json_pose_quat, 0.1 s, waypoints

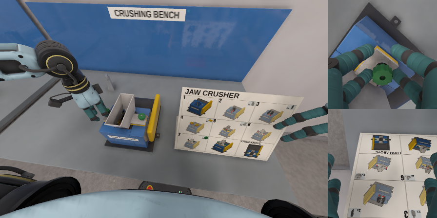R 284 -368 271, 0 0 -100, 0 100 0, 112, tips 19 -66 131, 19 66 131, -19 66 131, -19 -66 131. L 353 279 188, 0 0 -100, 78 63 0, 19, tips 19 17 131, 19 -18 131, -19 -20 132, -19 20 132. Camera 126 6 542, 60 5 -79, 9 -100 0
{"right": {"position": [0.284, -0.368, 0.271], "rotation": [0.001, 0.000, -1.000, 0.000], "gripper": 0.112, "thumb": [0.019, -0.066, 0.131], "index": [0.019, 0.066, 0.131], "middle": [-0.019, 0.066, 0.131], "ring": [-0.019, -0.066, 0.131]}, "left": {"position": [0.353, 0.279, 0.188], "rotation": [0.001, 0.433, 0.901, 0.002], "gripper": 0.019, "thumb": [0.019, 0.017, 0.131], "index": [0.019, -0.018, 0.131], "middle": [-0.019, -0.020, 0.132], "ring": [-0.019, 0.020, 0.132]}}

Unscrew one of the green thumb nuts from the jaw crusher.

{"right": {"rotation": [0.001, 0.000, -1.000, 0.001]}, "left": {"position": [0.357, 0.281, 0.188], "rotation": [0.000, 0.525, 0.851, 0.002], "gripper": 0.040, "thumb": [0.019, 0.028, 0.131], "index": [0.019, -0.029, 0.131], "middle": [-0.019, -0.022, 0.128], "ring": [-0.019, 0.025, 0.130]}}
